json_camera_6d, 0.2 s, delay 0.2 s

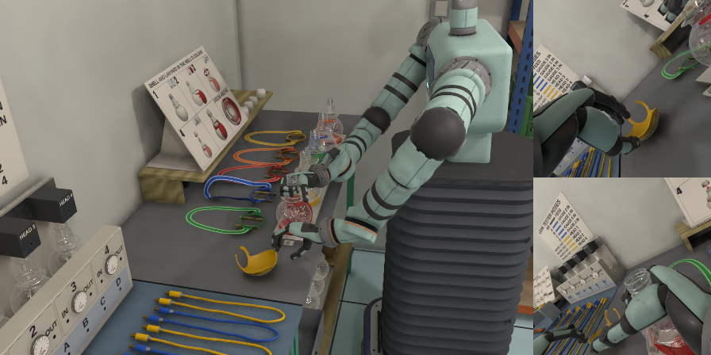R 51 49 1322, -30 58 -75, -95 -11 30, 24, tips 13 -10 103, 16 29 64, 5 25 66. L 46 171 1223, -44 71 55, 85 52 -1, 28, tips 12 -19 104, 20 -59 105, 6 -60 105. Base. Camera 1596, -5 -88 -47
{"right": {"position": [0.051, 0.049, 1.322], "rotation": [-0.095, -0.807, -0.583, -0.948, -0.105, 0.300], "gripper": 0.024, "thumb": [0.013, -0.010, 0.103], "index": [0.016, 0.029, 0.064], "middle": [0.005, 0.025, 0.066]}, "left": {"position": [0.046, 0.171, 1.223], "rotation": [0.291, -0.463, 0.837, 0.852, 0.524, -0.006], "gripper": 0.028, "thumb": [0.012, -0.019, 0.104], "index": [0.020, -0.059, 0.105], "middle": [0.006, -0.060, 0.105]}, "base": [0.000, 0.000, 0.000]}

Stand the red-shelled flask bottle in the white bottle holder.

{"right": {"position": [0.051, 0.049, 1.323], "rotation": [-0.093, -0.815, -0.571, -0.948, -0.104, 0.302], "gripper": 0.061, "thumb": [0.013, -0.011, 0.103], "index": [0.020, 0.076, 0.103], "middle": [0.004, 0.074, 0.101]}, "left": {"position": [0.046, 0.171, 1.223], "rotation": [0.291, -0.463, 0.837, 0.852, 0.524, -0.006], "gripper": 0.028, "thumb": [0.013, -0.019, 0.104], "index": [0.020, -0.060, 0.105], "middle": [0.006, -0.060, 0.105]}, "base": [0.000, 0.000, 0.000]}
